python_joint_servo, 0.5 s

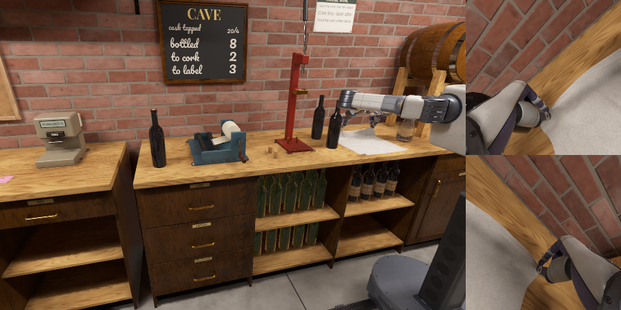R joints 82 27 -95 81 37 -63 66, 712 -126 975, 17 -15 -97, 99 4 16, 0, tips 15 40 124, 16 54 125, 7 44 67, -10 41 60, -22 40 54. L joints 89 32 -106 85 42 -56 75, 701 153 976, 16 7 -98, -99 0 -16, 0, tips 14 -36 126, 17 -50 125, 7 -44 67, -10 -42 60, -22 -41 54. Torso joints 755. Base. Camera -735 1271 1480, 89 -23 -39, -24 -97 1
right.servo_j([1.427, 0.469, -1.666, 1.411, 0.650, -1.099, 1.148])
right.gripper.move(0.000)
right.move_thumb(0.015, 0.040, 0.124)
right.move_index(0.016, 0.054, 0.125)
right.move_middle(0.007, 0.044, 0.067)
right.move_ring(-0.010, 0.041, 0.060)
right.move_little(-0.022, 0.040, 0.054)
left.servo_j([1.550, 0.555, -1.850, 1.490, 0.735, -0.977, 1.305])
left.gripper.move(0.000)
left.move_thumb(0.014, -0.036, 0.126)
left.move_index(0.017, -0.050, 0.125)
left.move_middle(0.007, -0.044, 0.067)
left.move_ring(-0.010, -0.042, 0.060)
left.move_little(-0.022, -0.041, 0.054)
torso.move(0.755)
base.move(0.000, 0.000, 0.000)

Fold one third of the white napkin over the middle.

right.servo_j([1.300, 0.687, -1.738, 1.919, 0.060, -1.248, 1.561])
right.move_thumb(0.016, 0.050, 0.121)
right.move_index(0.018, 0.045, 0.122)
right.move_middle(0.007, 0.044, 0.064)
right.move_ring(-0.010, 0.042, 0.058)
right.move_little(-0.022, 0.041, 0.052)
left.servo_j([1.425, 0.737, -1.898, 1.972, 0.080, -1.230, 1.742])
left.move_thumb(0.015, -0.053, 0.121)
left.move_index(0.019, -0.038, 0.120)
left.move_middle(0.007, -0.045, 0.064)
left.move_ring(-0.010, -0.043, 0.058)
left.move_little(-0.022, -0.042, 0.052)
torso.move(0.758)
